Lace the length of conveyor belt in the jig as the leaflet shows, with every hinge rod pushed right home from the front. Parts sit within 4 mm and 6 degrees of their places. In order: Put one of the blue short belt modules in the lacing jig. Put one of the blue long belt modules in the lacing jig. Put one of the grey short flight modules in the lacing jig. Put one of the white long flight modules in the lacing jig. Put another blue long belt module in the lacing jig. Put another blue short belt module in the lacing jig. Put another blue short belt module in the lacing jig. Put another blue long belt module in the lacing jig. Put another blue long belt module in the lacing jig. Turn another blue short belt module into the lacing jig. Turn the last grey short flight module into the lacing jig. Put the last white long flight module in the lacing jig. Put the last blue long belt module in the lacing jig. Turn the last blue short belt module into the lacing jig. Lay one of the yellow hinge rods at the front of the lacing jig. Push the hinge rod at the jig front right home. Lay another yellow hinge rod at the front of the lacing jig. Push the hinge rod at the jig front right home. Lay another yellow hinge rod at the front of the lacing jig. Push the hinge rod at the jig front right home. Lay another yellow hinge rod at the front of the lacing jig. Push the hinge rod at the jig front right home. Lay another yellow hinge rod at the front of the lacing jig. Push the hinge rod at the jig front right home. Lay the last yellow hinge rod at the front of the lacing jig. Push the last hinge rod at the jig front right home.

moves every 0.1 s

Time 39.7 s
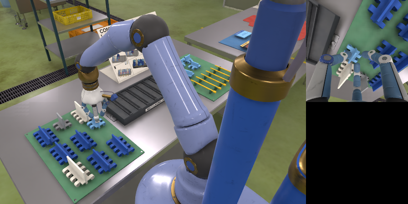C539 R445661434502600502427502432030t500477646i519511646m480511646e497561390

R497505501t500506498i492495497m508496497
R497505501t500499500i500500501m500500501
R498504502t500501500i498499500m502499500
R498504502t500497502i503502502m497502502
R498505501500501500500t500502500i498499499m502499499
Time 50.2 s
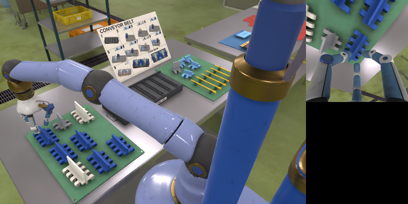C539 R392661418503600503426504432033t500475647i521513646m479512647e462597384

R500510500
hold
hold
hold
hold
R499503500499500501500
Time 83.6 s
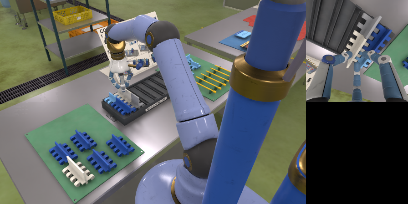C539 R468650473506600502426506433027t500478647i519511647m482511646e506570406

R478488468t500499500i501500500
R473496460500500501500
R472500458500499501500m499501501
R472500458
R470499458m499501500
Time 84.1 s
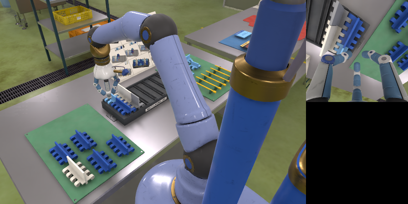C539 R454647453505600502427505432029t500477647i520511647m481511647e502562395

R471500458499500501500
R472500457t500499500m499500500
R472500458500499501500
R471500458500499501500i501501500
R471500459m499501500
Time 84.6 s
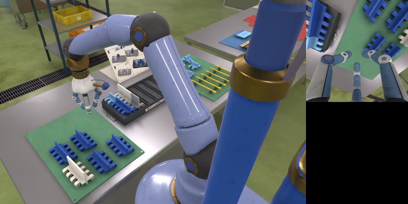C539 R439647430504600503427504432030t500477647i520511647m480511647e497558386

R471499459499500501500
R471499459
R472499459500499501500
R472501459
R473505460500499501500
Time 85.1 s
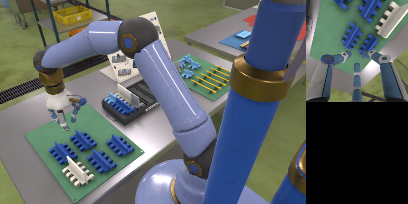C539 R423647407502600503428504431032t500476647i521512647m479512647e490559379

R479517469
R486528481
R493531491499500501500
R498528497
R500520500500500501500
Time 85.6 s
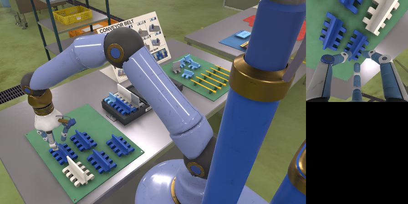C539 R416660397502600502428503431032t500476647i521512647m479512647e482564378

R500513501
R500507500
hold
hold
hold
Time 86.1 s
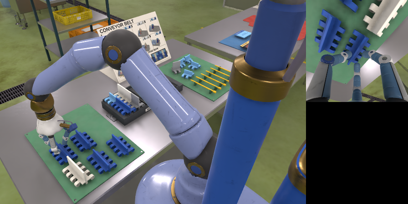C539 R416664397501600502428502431032t500476647i521512647m479512647e481565378

R501504501
R501509501
R501512501
R500512500
R500511500
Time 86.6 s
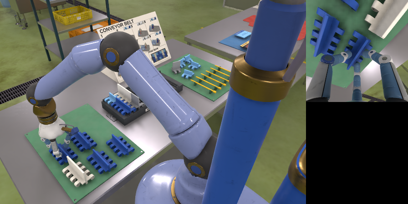C539 R416669398501600502428502431032t500476647i521512647m479512647e479567379

R500508500
hold
hold
hold
Rt500506500i495497500m505497500
hold
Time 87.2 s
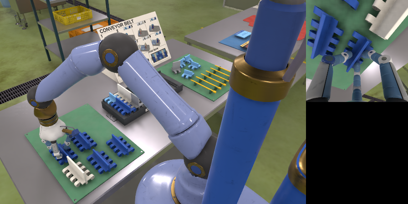C539 R416671398501600502428502431026t500480647i518511647m481511647e479568380

Rt500506500i495497500m505497500
Rt500506500i495497500m505497500
Rt500506500i495497500m505497500
Rt500506500i495497500m505497500
Rt500506499i495497499m505497499
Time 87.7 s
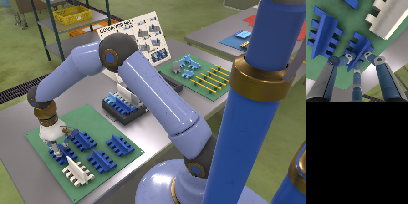C539 R416671398501600502428502431011t500488648i512507647m488507647e479568380

Rt500501499i499499499m505497499
Rm505496499
Rm505496499
Rt500506497i495497497m504497497
Rt500515493i485491491m514491490
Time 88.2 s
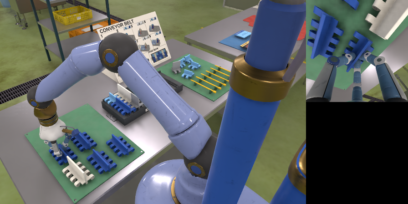C539 R416671398501600502428502431006t500488647i509506646m493506646e479568380

Rt500522487i477486483m522486482
R500496500t500523486i478485483m523484481
R500490500i478485482m523484480
R500484500
R500480500
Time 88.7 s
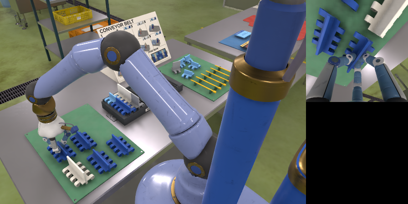C539 R416666398501600502428502431001t500490646i505506644m495506645e480567379

R500475500
R500470500
R502466501
R504462505
R511466512
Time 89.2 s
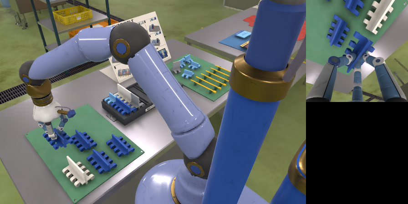C539 R418648399501600502428502431001t500490646i505506644m495506645e486561377

R519476522
R526486529
R530494531500500499500
R531498532
R531500533500501499500
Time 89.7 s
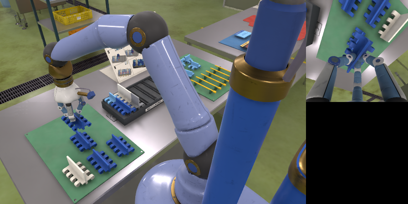C539 R433643415501600502428502431001t500490646i505506644m495506645e496555379

R531500534
R531499534501500499500
R531498534501500499500
R530500533
R530500533500501499500
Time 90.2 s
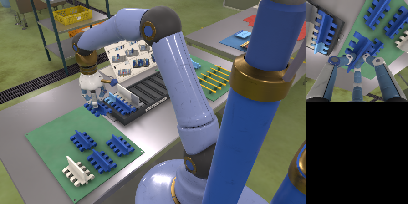C539 R449643434502600503427503432001t500489646i505506644m495506645e504554384

R531500533
R531499534501501499500
R531499534
R530499533
R531499533
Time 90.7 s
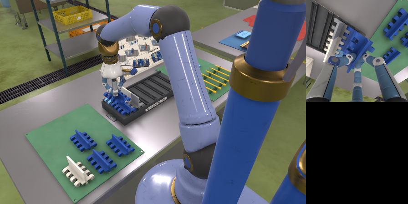C539 R466643452503600503426504432001t500489646i505506644m495506645e510555390

R531499533501500499500
R531500532
R531500533
R531499532
R526504527
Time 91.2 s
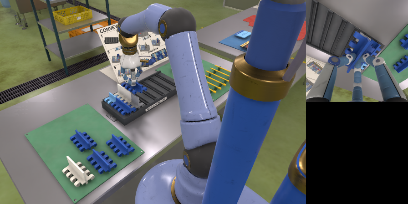C539 R483643470504600503427505432001t500489646i505506644m495506645e515559398

R520513521
R511520512
R505523505501501500500
R501521501
R500518499
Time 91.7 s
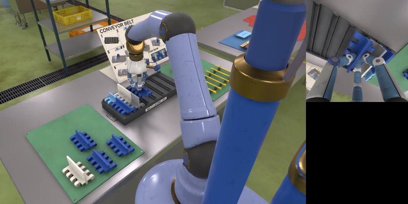C539 R487654475504600504426506433001t500489646i505506644m495506645e516564404

R499514499
R499509500
R500505500
hold
hold
hold
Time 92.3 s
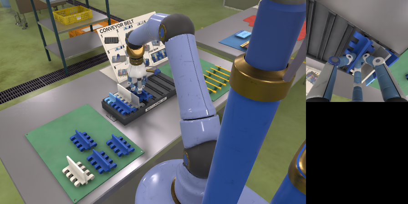C539 R487657474504600504426506433001t500489646i505506644m495506645e515565405

R500500500
R501501500500500499500
R501502500
R500502500
R500502500
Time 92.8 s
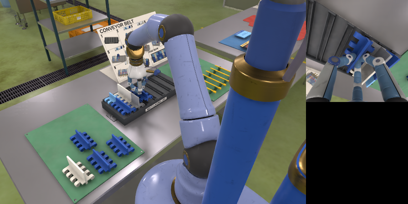C539 R487658475505600504426506433001t500489646i505506644m495506645e515565405

R500503500
R500503500
R500504500
R500504500
R500504500
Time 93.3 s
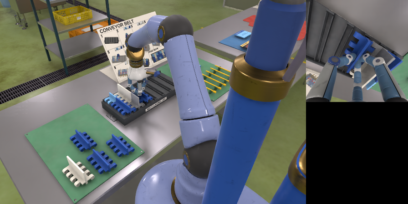C539 R487661475505600504426506433001t500489646i505506644m495506645e515566406

R501504500
R501503500
R500503500
R500503500
R500502500
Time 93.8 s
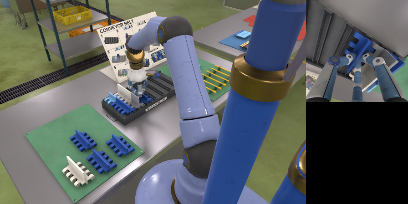C539 R487663475505600504426506433001t500490646i505506644m495506645e514567407

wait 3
Rt500511494i489492492m512492491
Rt500499500i499500500m501500500
Ri501500500m499500500
R500501500t500499500i501500500m499500500
Rt500499499i502500499m499500499
Rt500498499i502501499m498501499
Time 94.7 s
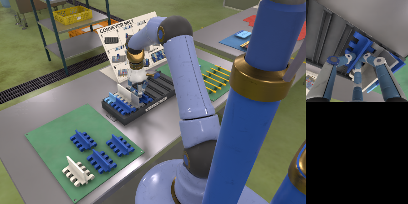C539 R487663475505600504426506433006t500487646i507507644m493507645e514567407

Rt500491500i510504501m490504500
Rt500490500i512504502m487504501
Rt500493501m490503502
Ri504501502
R500500500t500501500
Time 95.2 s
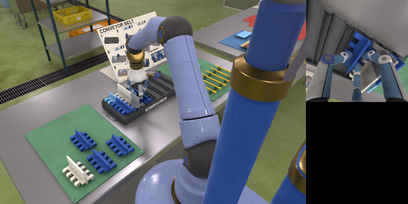C539 R487663475505600504426506433027t500477647i518511646m482511646e514567407

Rt500501500i501500501
Ri502500501m497501501
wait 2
R500493500m498501501
R501484501
R504478502499498501500m501500500
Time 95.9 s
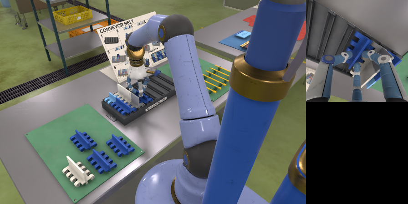C539 R487658475505600504426506433029t500478647i519511647m480511647e515566406

R507476503499496502500i499500500
R508479504499496502500
R508484504498497502500
R505492503
hold
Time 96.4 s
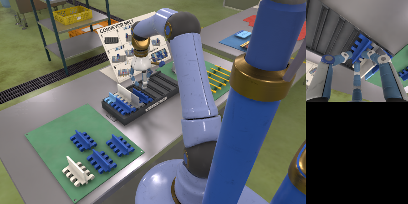C539 R491650477501600502430502429028t500478647i519511647m481511647e519564405

hold
hold
R500499500
B500496500
B500489500
B500481500
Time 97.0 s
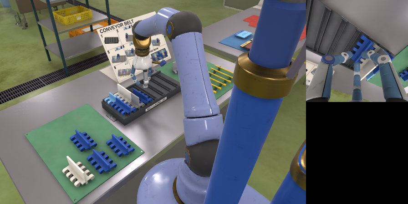C539 R493650479502600502430503429028t500478647i518511647m481511647e521564406

B501473500
B501466500
B501461500
B501455500
B501450500
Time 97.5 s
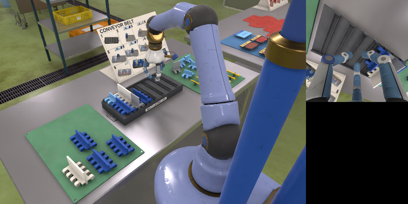C539 R508650494502600502430503429028t500478647i518511647m481511647e534564420

B501446500
B501445500
B501444500
B501443500
B501444500
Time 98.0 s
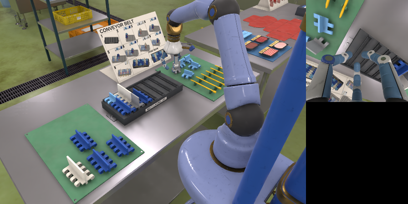C539 R529650516501600502430502429028t500478647i518511647m481511647e555564441

B501446500
B501450500
B501454501
B501459501
B501466500
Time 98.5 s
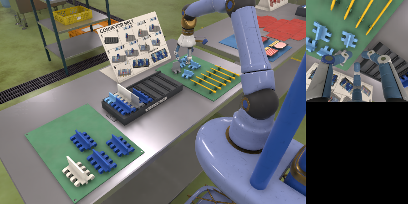C539 R547650534501600502430502429028t500478647i518511647m481511647e574564460

B501473500
B500481500
B500488500
hold
hold
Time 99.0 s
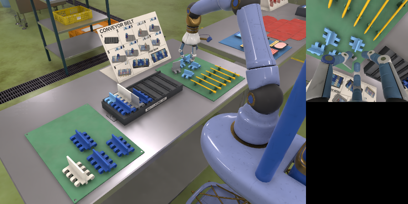C539 R552650539501600502430502429028t500478647i518511647m481511647e580564467

hold
hold
hold
hold
R500505500500498500500i501500500
